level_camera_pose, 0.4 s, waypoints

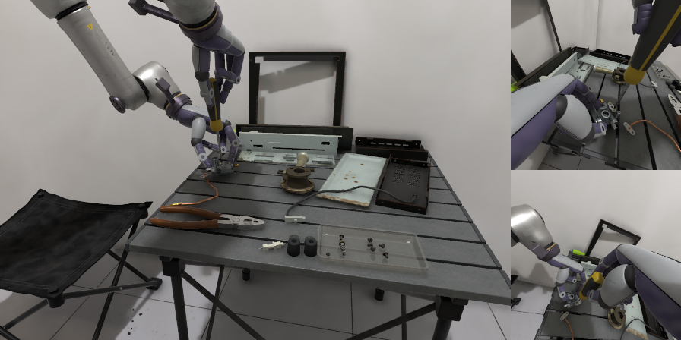R -79 139 660, -9 98 19, 47 -13 87, 14, tips 15 36 136, 24 69 138, 5 63 137, -11 28 71. L -82 297 710, 19 78 -59, -95 0 -31, 30, tips 18 -29 136, 24 -74 137, 6 -79 137, -11 -28 70. Camera 320, 0 40 91, 100 1 0
R480535415491598519547487587014t500500500i500500500m500500500r500500500 L479574427519578441405500469030t500500500i500500500m500500500r500500500

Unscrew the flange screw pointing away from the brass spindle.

R481535415487598513494487599000t503523492i499480493m500496499 L479575427519578441405500470015t495480494i501505499m499517494
